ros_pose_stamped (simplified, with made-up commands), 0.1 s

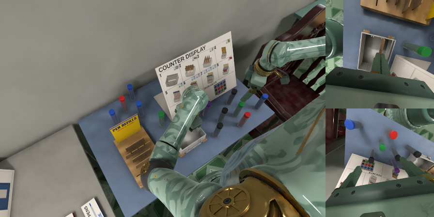R 329 -243 204, 11 8 -99, -56 83 0, 110. L 363 56 109, 0 14 -99, 100 -1 0, 2. Base. Camera 103 323 893, 43 -27 -86, -56 -83 -2
right_pose: {position: {x: 0.3291, y: -0.2431, z: 0.2041}, orientation: {x: -0.294, y: 0.953, z: 0.022, w: 0.066}}
right_gripper: {position: 0.1100}
left_pose: {position: {x: 0.3626, y: 0.0561, z: 0.1088}, orientation: {x: -0.708, y: -0.703, z: -0.051, w: 0.049}}
left_gripper: {position: 0.0018}
base: {forward: 0.0000, left: 0.0000, turn_left: 0.000}

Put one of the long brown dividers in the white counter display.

right_pose: {position: {x: 0.3291, y: -0.2428, z: 0.2042}, orientation: {x: -0.294, y: 0.953, z: 0.022, w: 0.066}}
left_pose: {position: {x: 0.3617, y: 0.0558, z: 0.1049}, orientation: {x: -0.708, y: -0.703, z: -0.051, w: 0.048}}
left_gripper: {position: 0.0000}
base: {forward: 0.0001, left: -0.0001, turn_left: 0.000}
